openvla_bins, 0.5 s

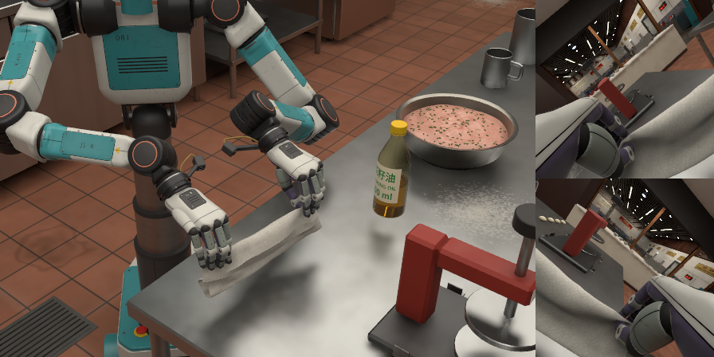R -85 141 1238, 23 92 30, 65 8 -76, 0, tips 17 44 119, 21 60 122, 4 58 122, -12 54 119, -28 56 107. L 72 61 1361, 24 92 30, -64 -8 76, 0, tips 16 -44 119, 21 -59 122, 4 -56 122, -12 -52 120, -27 -55 107. Camera 914, 1 -84 -55

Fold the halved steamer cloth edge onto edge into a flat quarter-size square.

127 117 124 130 128 129 0 128 128 128 128 128 128 128 128 128 128 128 128 128 128 128 126 117 123 129 127 129 0 128 128 128 128 128 128 128 128 128 128 128 128 128 128 128
